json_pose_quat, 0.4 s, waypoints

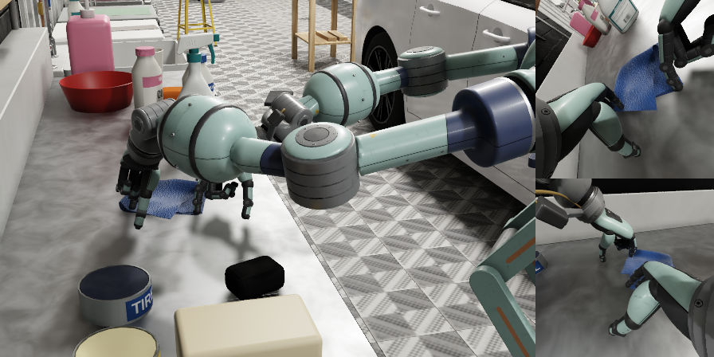R 588 294 915, -18 53 -83, 97 25 -5, 54, tips 15 0 124, 15 94 125, 7 44 74, -10 40 66. L 710 388 919, 13 24 -96, -76 65 6, 53, tips 15 0 124, 15 -93 126, 6 -44 74, -10 -40 66. Camera -75 1180 1419, 50 -78 -37, -85 -53 -1
{"right": {"position": [0.588, 0.294, 0.915], "rotation": [0.243, -0.591, -0.752, -0.160], "gripper": 0.054, "thumb": [0.015, 0.000, 0.124], "index": [0.015, 0.094, 0.125], "middle": [0.007, 0.044, 0.074], "ring": [-0.010, 0.040, 0.066]}, "left": {"position": [0.710, 0.388, 0.919], "rotation": [0.112, -0.413, 0.900, 0.082], "gripper": 0.053, "thumb": [0.015, 0.000, 0.124], "index": [0.015, -0.093, 0.126], "middle": [0.006, -0.044, 0.074], "ring": [-0.010, -0.040, 0.066]}}

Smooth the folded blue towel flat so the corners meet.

{"right": {"position": [0.589, 0.293, 0.911], "rotation": [0.245, -0.595, -0.751, -0.152], "gripper": 0.051, "index": [0.013, 0.088, 0.126], "middle": [0.006, 0.043, 0.073]}, "left": {"position": [0.713, 0.390, 0.914], "rotation": [0.108, -0.415, 0.899, 0.088], "gripper": 0.055, "thumb": [0.015, -0.001, 0.124], "index": [0.014, -0.096, 0.125], "ring": [-0.010, -0.040, 0.067]}}
